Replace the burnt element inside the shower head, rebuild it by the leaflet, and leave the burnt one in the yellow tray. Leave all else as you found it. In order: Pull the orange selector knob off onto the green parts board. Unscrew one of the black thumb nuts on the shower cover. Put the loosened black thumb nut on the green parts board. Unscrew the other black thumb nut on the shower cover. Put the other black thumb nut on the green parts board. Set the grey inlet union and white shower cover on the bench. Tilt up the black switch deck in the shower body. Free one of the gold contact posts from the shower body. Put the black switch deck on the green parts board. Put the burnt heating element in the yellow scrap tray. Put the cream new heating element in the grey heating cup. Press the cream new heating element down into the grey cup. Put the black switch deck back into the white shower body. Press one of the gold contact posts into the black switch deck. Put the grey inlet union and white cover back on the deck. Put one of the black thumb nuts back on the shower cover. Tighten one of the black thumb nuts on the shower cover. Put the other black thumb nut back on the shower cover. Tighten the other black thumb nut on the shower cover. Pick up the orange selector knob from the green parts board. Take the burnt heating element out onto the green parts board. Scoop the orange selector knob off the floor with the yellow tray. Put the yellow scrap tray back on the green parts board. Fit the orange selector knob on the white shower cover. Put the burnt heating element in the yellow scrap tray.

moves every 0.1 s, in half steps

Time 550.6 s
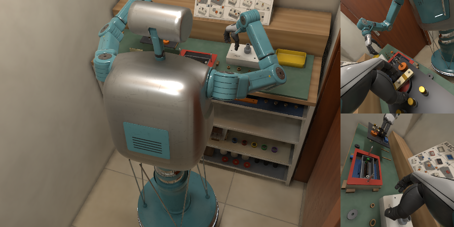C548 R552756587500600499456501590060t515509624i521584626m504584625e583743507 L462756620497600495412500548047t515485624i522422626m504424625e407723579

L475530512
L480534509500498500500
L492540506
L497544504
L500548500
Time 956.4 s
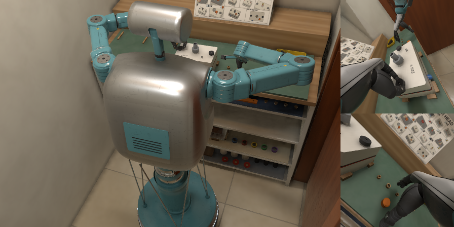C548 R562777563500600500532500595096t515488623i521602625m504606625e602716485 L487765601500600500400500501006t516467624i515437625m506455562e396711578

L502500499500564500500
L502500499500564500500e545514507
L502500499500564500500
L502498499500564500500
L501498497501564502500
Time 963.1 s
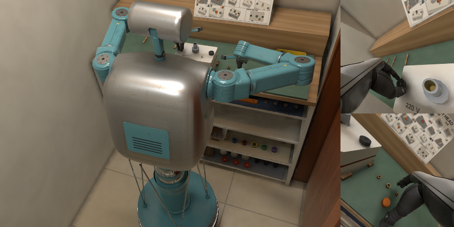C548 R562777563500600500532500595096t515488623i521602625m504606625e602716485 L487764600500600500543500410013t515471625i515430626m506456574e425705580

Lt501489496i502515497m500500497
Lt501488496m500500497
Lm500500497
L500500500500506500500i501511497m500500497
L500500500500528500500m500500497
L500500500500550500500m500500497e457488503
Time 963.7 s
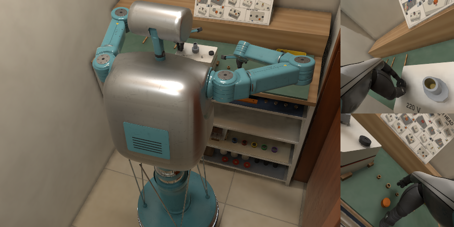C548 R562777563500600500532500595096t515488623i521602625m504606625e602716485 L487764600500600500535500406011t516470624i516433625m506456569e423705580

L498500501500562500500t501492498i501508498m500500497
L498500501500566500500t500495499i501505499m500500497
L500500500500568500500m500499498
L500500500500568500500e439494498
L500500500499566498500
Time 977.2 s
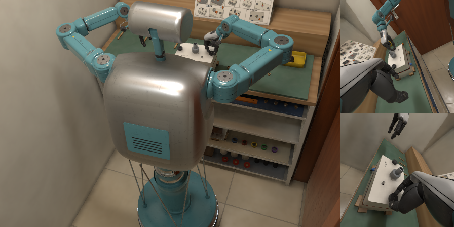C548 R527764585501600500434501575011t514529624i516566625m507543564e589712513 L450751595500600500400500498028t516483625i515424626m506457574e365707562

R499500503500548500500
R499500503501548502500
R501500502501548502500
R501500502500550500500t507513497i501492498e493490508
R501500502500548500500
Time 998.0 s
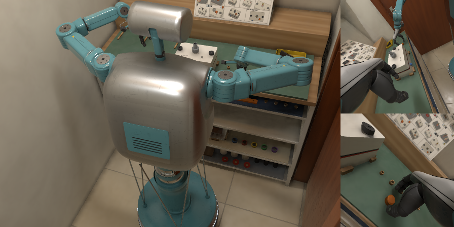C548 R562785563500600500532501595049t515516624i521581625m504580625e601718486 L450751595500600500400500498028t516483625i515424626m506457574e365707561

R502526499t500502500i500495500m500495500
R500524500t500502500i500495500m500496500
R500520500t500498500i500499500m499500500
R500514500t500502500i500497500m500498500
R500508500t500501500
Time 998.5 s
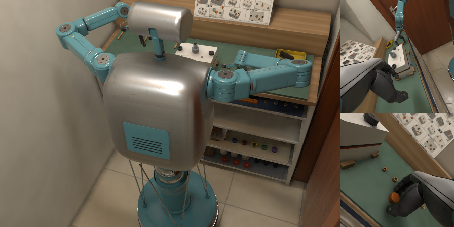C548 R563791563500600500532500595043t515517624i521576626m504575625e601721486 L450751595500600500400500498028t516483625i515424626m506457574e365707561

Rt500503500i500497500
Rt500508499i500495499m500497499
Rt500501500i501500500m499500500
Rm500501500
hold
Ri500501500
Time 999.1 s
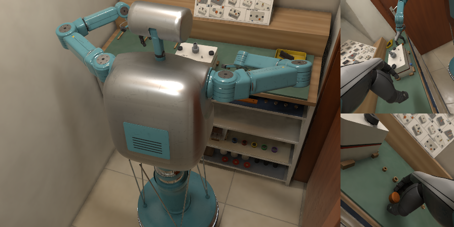C548 R562791563500600500532500595039t515520624i521574625m504575625e601721486 L450751595500600500400500498028t516483625i515424626m506457574e365707561

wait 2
R498500501i500499500m500499500
R496500500499500498500t500504500i500497500
R496500500t500502500i500498500m500498500
Rm500499500
Rt500505499i500497499m500498499
Rt500499500i499500500m499500500
Rt500504500i500497500m500499500
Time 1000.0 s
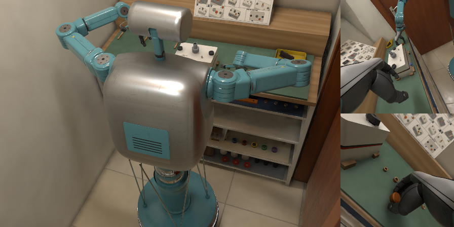C548 R562791563500600499532500595032t515524624i521570625m504573625e601721487 L450751595500600500400500498028t516483625i515424626m506457574e365707561

Rt500507499i500496500m500498500
Rt501511498i500493499m500496500
Rt500502500i500497500m500496500
Rt500496501i500501501m500496501
Rm500496500
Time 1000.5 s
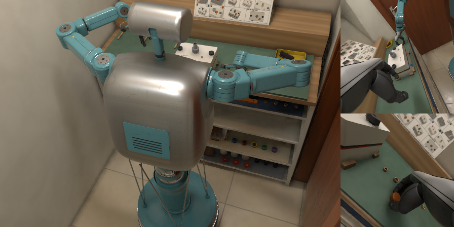C548 R562791563500600499532500595024t515528624i521567625m504569625e601721487 L450751595500600500400500498028t516483625i515424626m506457574e365707561

Rm500495500
Ri500501500m500495500
Rm500495500
Rm500495500
Rt500505499i500496499m500499499
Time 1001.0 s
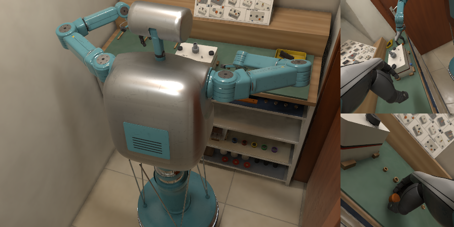C548 R562791563500600499532500595025t516525624i521568626m504562626e601721487 L450751595500600500400500498028t516483625i515424626m506457574e365707561

Rt500512497i500492498m500498498
Rt501513497i500491498
Rt500511498m500496499
Rt500512497i499493498m501494498
hold
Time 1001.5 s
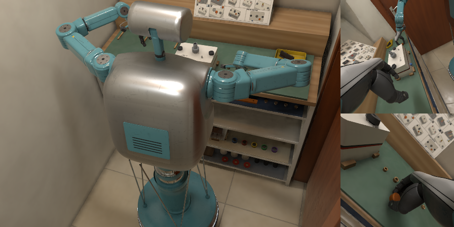C548 R562791563500600499532501595019t516529624i521563625m504564625e601721487 L450751595500600500400500498028t516483625i515424626m506457574e365707561

R500498500t500512497i499492498m501492497
R500484500501500502500e504486498
R500468500
R496452500
R489442501
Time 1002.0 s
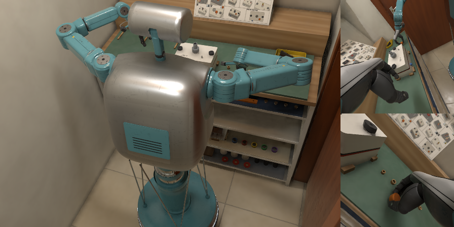C548 R562785563500600500532500595019t516528624i521562625m504563625e601718487 L450751595500600500400500498028t516483625i515424626m506457574e365707562

R484436503
R478434506
R473436508
R468438511e491470528
R460444514500502500500
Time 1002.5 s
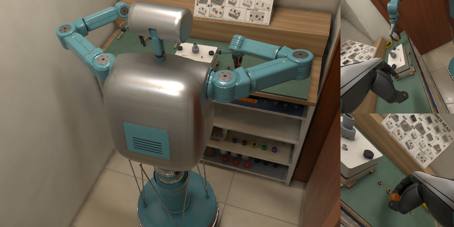C548 R556768565500600500532500595019t516528624i521562625m504563625e601712490 L450751595500600500400500498028t516483625i515424626m506457574e365707562

R454450515500504500500
R448456516
R444458517500504500500
R442466518
R440474519500504500500e464478559
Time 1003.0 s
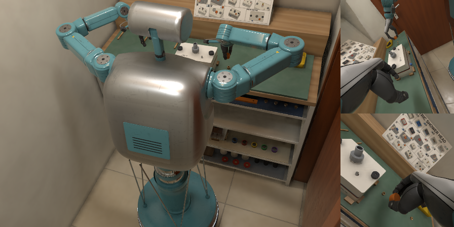C548 R542757569500600500535500594019t516528624i521562625m504563625e594707504 L450751595500600500400500498028t516483625i515424626m506457574e365707562

R440484524500504500500
R438490527500504500500
R437492525500504500500
R436490524500504500500t500513496i500494498m500494498
R436494524500504500500
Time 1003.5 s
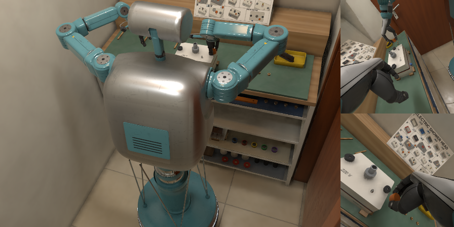C548 R526754575500600500539500592019t516528624i521562625m504563625e582704519 L450751595500600500400500498028t516483625i515424626m506457574e365707562

R438498523e445492548
R448504520
R459506517
R477504508
hold
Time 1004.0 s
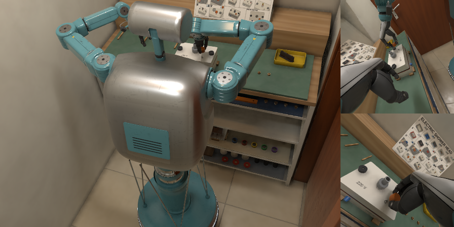C548 R514754580500600500540500592019t516529624i521562625m504563625e572703528 L450751595500600500400500498028t516483625i515424626m506457574e365707562

R500500500
hold
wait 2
R500500500500502500500
hold
hold
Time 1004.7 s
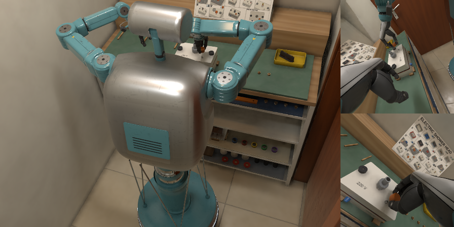C548 R514754580500600500541500591019t516529624i521562625m504563625e571704528 L450751595500600500400500498028t516483625i515424626m506457574e365707562

hold
R500502500
R500504500
R498508501
R498510501
R498512501
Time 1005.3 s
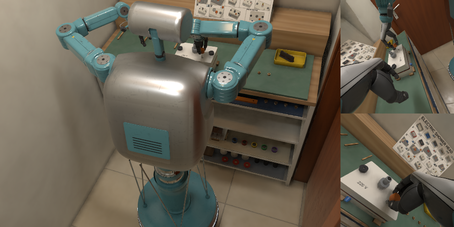C548 R514756580500600500541500591019t516529624i521562625m504563625e571704528 L450751595500600500400500498028t516483625i515424626m506457574e365707562

R498512501
R496512502
R498512501
R500512500
R502512499
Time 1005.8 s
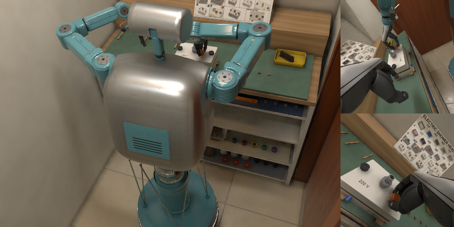C548 R513759580500600500541500591019t516529624i521562625m504563625e571706529 L450751595500600500400500498028t516483625i515424626m506457574e365707562

R502512499
R500512500
R501510502
R501506502
hold
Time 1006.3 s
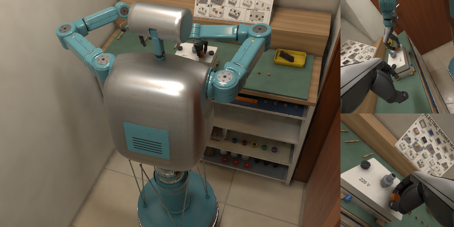C548 R514762580500600500541500591019t516529624i521562625m504563625e571708529 L450751595500600500400500498028t516483625i515424626m506457574e365707562

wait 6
R499502498
R499502498500498500500
R499504498
hold
R498504501
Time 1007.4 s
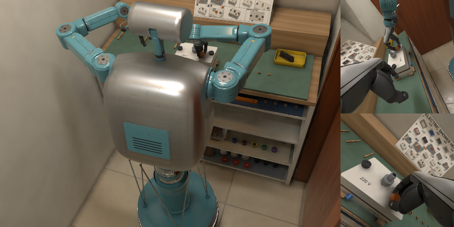C548 R513762580500600500540500592019t516529624i521562625m504563625e571708529 L450751595500600500400500498028t516483625i515424626m506457574e365707562

R499504503
hold
R500504500
R500504500
R500506500
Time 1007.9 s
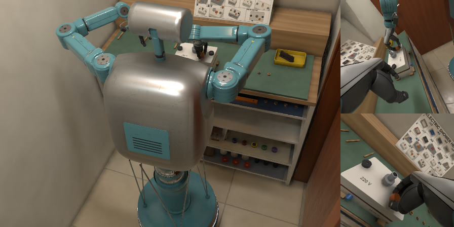C548 R513763580500600500540500592019t515529624i521562625m504563625e571709529 L450751595500600500400500498028t516483625i515424626m506457574e365707562

hold
R500504500
R500504500
R500506500
R500506500
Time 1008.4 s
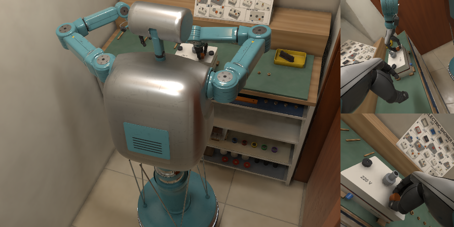C548 R513765580500600500540500592019t515529624i521563625m504563625e571710529 L450751595500600500400500498028t516483625i515424626m506457574e365707562

R498504501
R500502500
R500502500
hold
hold
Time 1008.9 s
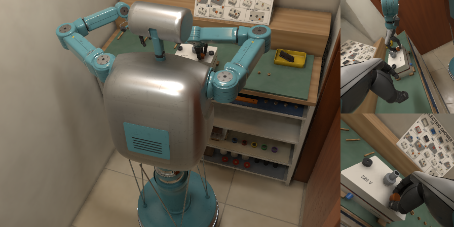C548 R513765580500600500540500592019t515529624i521562625m504563625e571710529 L450751595500600500400500498028t516483625i515424626m506457574e365707562

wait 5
R500502500
hold
hold
R499504498i500493498m500492497
Rt500515496i500491497
R500504500t500517495i500490497m500491496
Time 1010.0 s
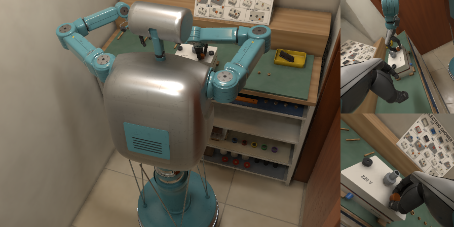C548 R513765580500600500540500592013t515532623i521560624m504561625e571710529 L450751595500600500400500498028t516483625i515424626m506457574e365707562

R498506501t501518495i499489497
Ri499493498m501494499
Rt501510497i499496499m501496499
R502504499t500511497i499495499m501494499
Rt500513496i499494498m501492498e499494498
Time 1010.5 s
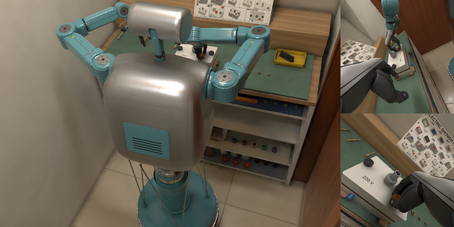C548 R513765581500600500539500592009t517535623i521557624m504562625e571710529 L450751595500600500400500498028t516483625i515424626m506457574e365707562

Rt500515495i499493497m501491497
Rt500516494i499492497m501490497
R505508497
R507510497
R504502500500500500500t496509497
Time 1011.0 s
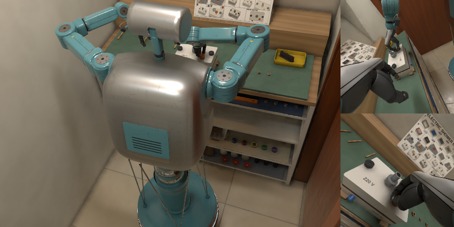C548 R512765581500600501539499592000t521546619i521554623m504560626e570709529 L450751595500600500400500498028t516483625i515424626m506457574e365707561

Ri499494498m500490496
R504502498 L502500499
Rt496504499i500493498m500491497
hold
Rt496505499i500492497
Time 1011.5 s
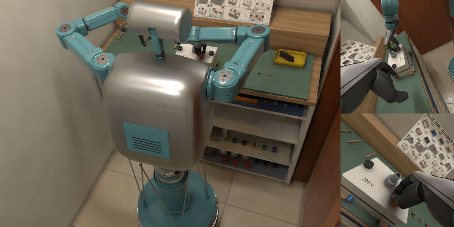C548 R512765581499600501539499592000t522548619i521555624m504558626e570709529 L450751595500600500400500498028t516483625i515424626m506457574e365707561

Rm500490496
R501502497t496505498i499490496
R499498498t496505498
R499494498
R500490500
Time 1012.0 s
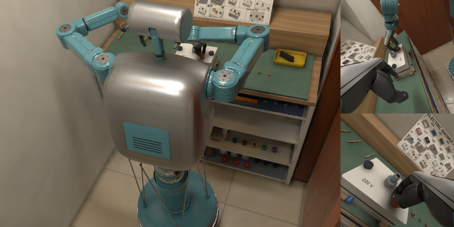C548 R512765582499600501539500592000t520549620i520554624m503557626e570709529 L450751595500600500400500498028t516483625i515424626m506457574e365707561

R497486499t497506498m501491496
R496484497i500490496
R498482496
R500478496t497506497m501490496
R500476496t497507497i499489496
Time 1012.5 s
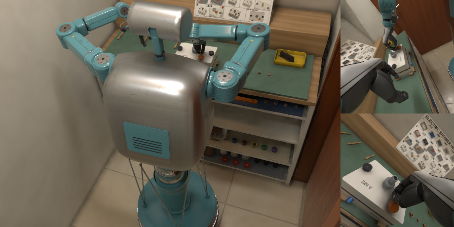C548 R512761581499600501539500592000t519549620i521554624m504549622e570708529 L450751595500600500400500498028t516483625i515424626m506457574e365707561

R501484497
R502486499
R500504500t499507497i500488495m500499500
R498510501
Rt499508497
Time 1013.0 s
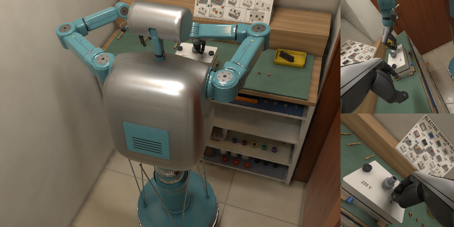C548 R512760581499600501539500592000t518549620i522553625m504547623e570707529 L450751595500600500400500498028t516483625i515424626m506457574e365707561

Rm500498500
Rm500498499
Ri498488495
Rt499508496
hold
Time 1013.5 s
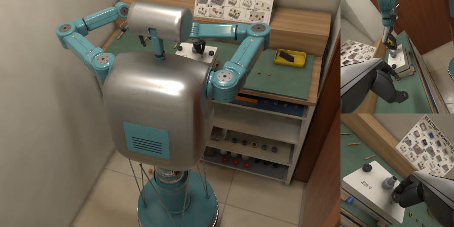C548 R512760581499600501539500592000t518549620i520554625m504546622e570707529 L450751595500600500400500498028t516483625i515424626m506457574e365707561

Rm500499500
hold
Ri500487495
hold
hold
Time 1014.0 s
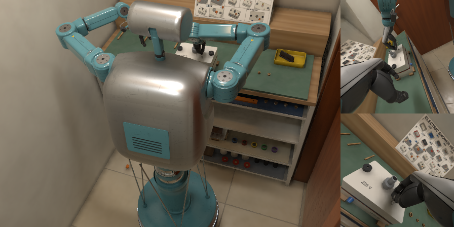C548 R512760581499600501539500592000t517549620i521553625m504546622e570707529 L450751595500600500400500498028t516483625i515424626m506457574e365707561

Rt500509496
hold
hold
hold
hold
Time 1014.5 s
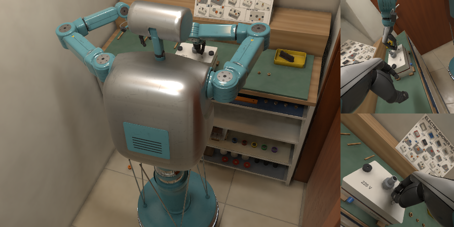C548 R512760581499600501539500592000t517549620i521553625m504545622e570707529 L450751595500600500400500498028t516483625i515424626m506457574e365707561

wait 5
R500498500
R501486497
R505470496
R509456491500498500500
R516450488500494500500
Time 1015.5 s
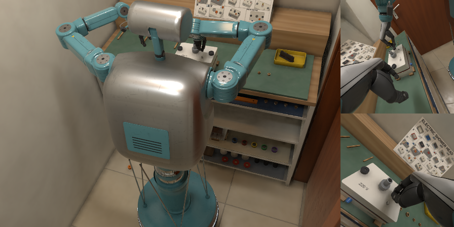C548 R513754580499600501538500592000t517549620i521553625m504545622e571705528 L450751595500600500400500498028t516483625i515424626m506457574e365707561

R534458484500488500500
R550468479500484500500e554480455
R557476475498482501500
R558478473497480499500
R561484474497476499500
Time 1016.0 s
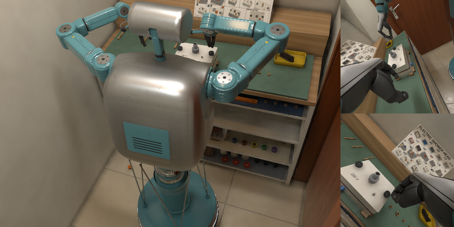C548 R526746574500600500523500597000t517549620i521553625m504545622e584701517 L450751595500600500400500498028t516483625i515424626m506457574e365707561

R562492473500474500500
R562496473500474500500
R562498473500474500500
R562500473500472500500e541506419
R560500472500474500500
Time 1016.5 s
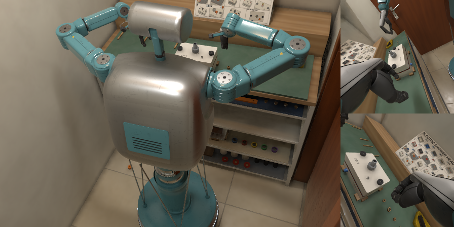C548 R542745567500600500499500600000t517549620i521553625m504545622e598703497 L450751595500600500400500498028t516483625i515424626m506457574e365707561

R551498476500478500500
R541498483500484500500
R524498491498490501500
hold
hold
